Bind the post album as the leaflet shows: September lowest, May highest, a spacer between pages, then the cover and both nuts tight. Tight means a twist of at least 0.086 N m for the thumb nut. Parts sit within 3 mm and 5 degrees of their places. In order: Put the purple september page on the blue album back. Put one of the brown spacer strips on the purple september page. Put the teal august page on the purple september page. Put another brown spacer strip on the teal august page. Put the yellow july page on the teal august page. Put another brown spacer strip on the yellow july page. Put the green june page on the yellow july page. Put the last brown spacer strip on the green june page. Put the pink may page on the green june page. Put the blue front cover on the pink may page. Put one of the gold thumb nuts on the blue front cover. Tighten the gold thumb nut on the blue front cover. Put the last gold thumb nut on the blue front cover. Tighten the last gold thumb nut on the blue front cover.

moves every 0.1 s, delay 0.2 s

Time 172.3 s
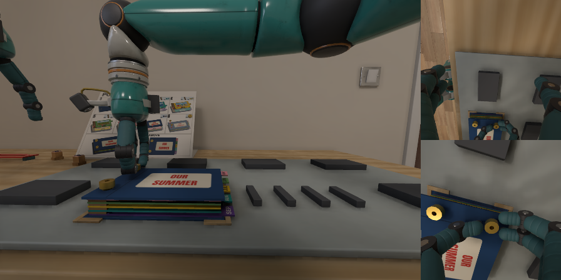C506 R467523315500600500443500582019t500482630i512517631m488517630e540467302 L412494310500600500502500600124t500571646i512430647m488430646e368450251 E501506

R500500500500444500500
R500500501500444500500e499500500
R500501500500444500500
R499500500500445500500
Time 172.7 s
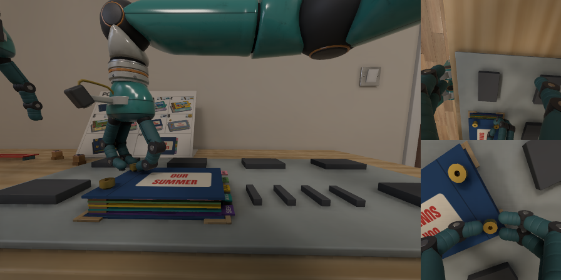C506 R467522315500600500403500523019t500481630i512517631m488517630e540467302 L412494310500600500502500600124t500571646i512430647m488430646e368450251 E501506

R499500500500444500500
R499500501500444500500e498500500
R499500500500445500500
R499500500500445500500
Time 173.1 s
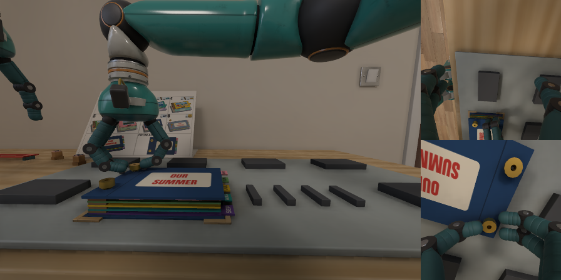C506 R467523315500600500417500444019t500481630i512517631m488517630e540467302 L412494310500600500502500600124t500571646i512430647m488430646e368450251 E501506

R500500500500444500500e498499500
R500500499500444500500
R499500499501444500500
R499501499501445500500t500505500i500495500m500495500e498500500
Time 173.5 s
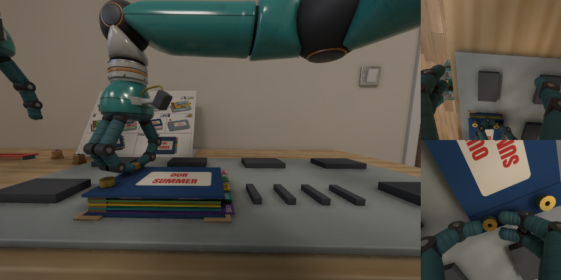C506 R466522315500600499485499401019t500481630i512517631m488517630e540467302 L412494310500600500502500600124t500571646i512430647m488430646e368450251 E501506

R500501499500445500500
R500500499500444500500t500505500i500495500
R500500499500444500500t500499499i500499499m500501500e500500500
R500500499500450500500t500500498i500498498m500500499
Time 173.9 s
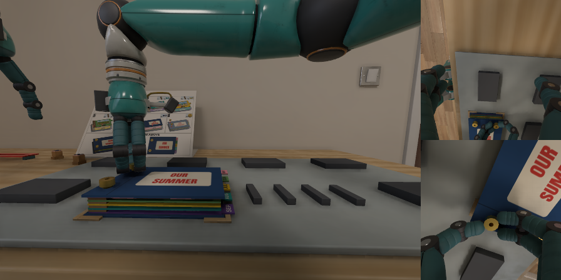C506 R466522315500600500562500422012t500485630i512514631m488514630e540468302 L412494310500600500502500600124t500571646i512430647m488430646e368450251 E501506

R500500500500470500500t500502497i500496497m500498498
Ri500496498m500498499
Rt500503499i500496498m500498499
R499500500500500500500t500501500i500497499m500500501
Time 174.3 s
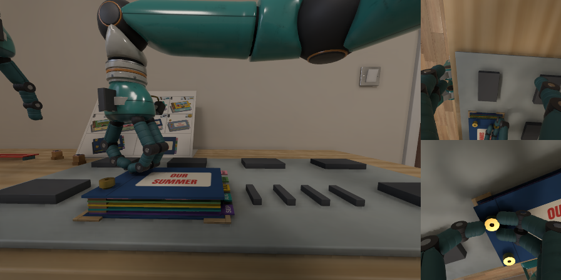C506 R466523315500600500595500469011t500486628i512515630m488512629e540468302 L412494310500600500502500600124t500571646i512430647m488430646e368450251 E501506

Rt500500501
R500500500500505500500
R499500500500525500500t500501500
R499500501500545500500i500496498m500499499e499497499
R499500501500554500500i500497499m500499500
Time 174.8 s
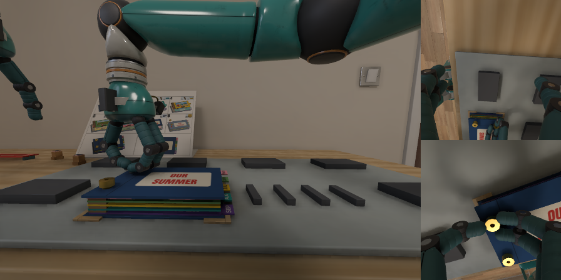C506 R466523315500600500589500455011t500486629i512515631m488512630e540468302 L412494310500600500502500600124t500571646i512430647m488430646e368450251 E501506

R499500501500555500500i500497499
R499500501500556500500t500502499i500496499m500499500
R500500501500556500500t500503498m500499499e499497500
R500500501500556500500i500496498
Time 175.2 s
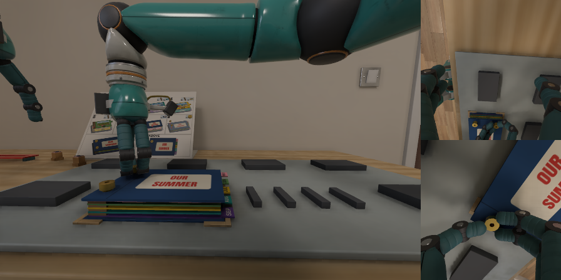C506 R466523315500600500528500404010t500486629i512514631m488512630e539469302 L412495310500600500502500600124t500571646i512430647m488430646e368450251 E501506

R500499500500555500500m500499499
R500500500500555500500t500504498i500495498m500498499
R500500500500555500500t500505498m500498500e501498500
R500500500500556500500
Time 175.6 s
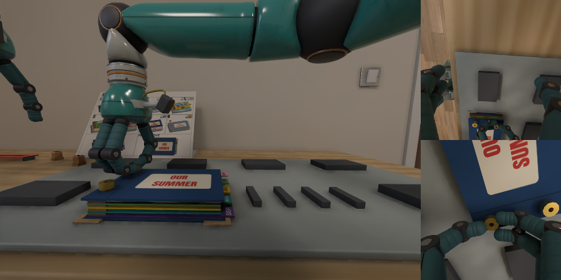C506 R466523316500600500449500414009t500486629i512513630m488510629e539468302 L412495310500600500502500600124t500571646i512430647m488430646e368450251 E501506

R501499499500556500500
R500500499500555500500
R500500499500555500500e501497500
R500500498500556500500
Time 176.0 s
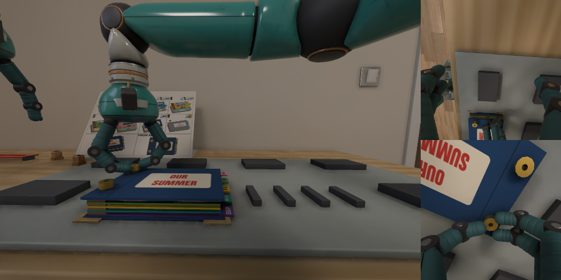C506 R467523316500600500402500480008t500486629i512513630m488509629e540468302 L412494310500600500502500600124t500571646i512430647m488430646e368450251 E501506

R499500498500556500500
R499500499500556500500i500497499
R499500498500555500500e500496500
R498500498501555500500
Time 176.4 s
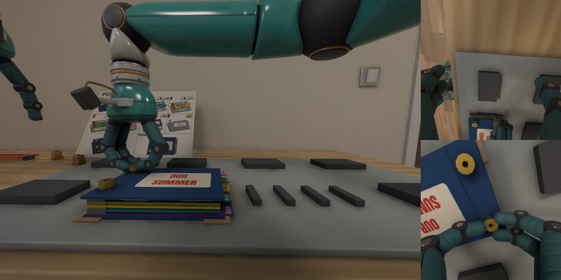C506 R467523316500600500413500550008t500486629i512513630m488509629e540467302 L412494310500600500502500600124t500571646i512430647m488430646e368450251 E501506

R498500499501556500500
R498500499500555501500i500496498
R498500499500555501500e499498500
R498500500500556500500
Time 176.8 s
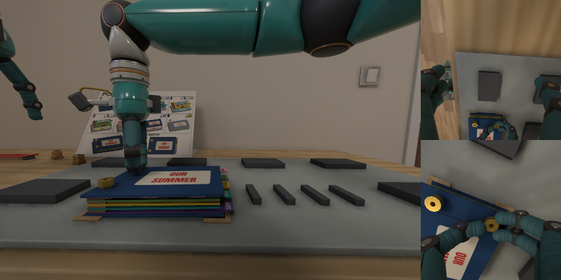C506 R467523315500600500478500598008t500486629i512513631m488509629e541466303 L412494310500600500502500600124t500571646i512430647m488430646e368450252 E501506

R498500500500556500500
R498500500500556500500e499495499
R498499501500556500500t500503498i500497499
R498499501500555500500t500501500i500498500
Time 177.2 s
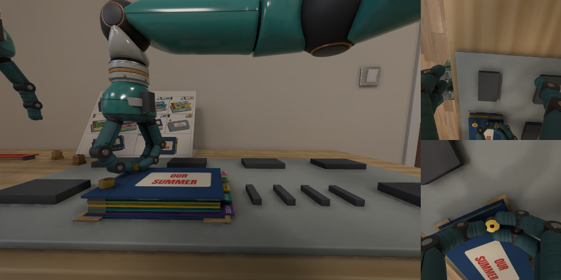C506 R467523314500600500557500582008t500487629i512514631m488509629e541465302 L412494310500600500502500600124t500571646i512430647m488430646e368450251 E501506

R498500500500550500500t500499500i500500499m500501500
R499500500500530500500t500497500i500501499m500502500
Rt500496500i500503499m500504500
R500500500500502500500t500496500i500503500m500504500
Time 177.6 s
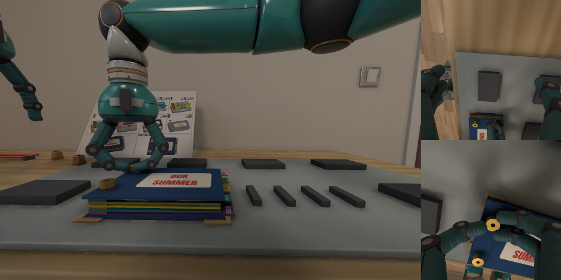C506 R467523315500600500598500521009t500486629i512515631m488510629e540465302 L412494310500600500502500600124t500571646i512430647m488430646e368450251 E501506

Ri500503500
Ri500501500m500503500
R500500500500494500500m500503501
R501500500500474500500m500503501
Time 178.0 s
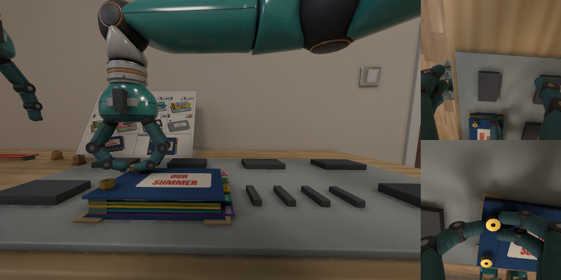C506 R466523315500600500598500517017t500482629i512518631m488514629e540465302 L412494310500600500502500600124t500571646i512430647m488430646e368450251 E501506

R501500500500455500500e501498500
R501500500500447499500
R501499501500445500500
R501500501500444500500
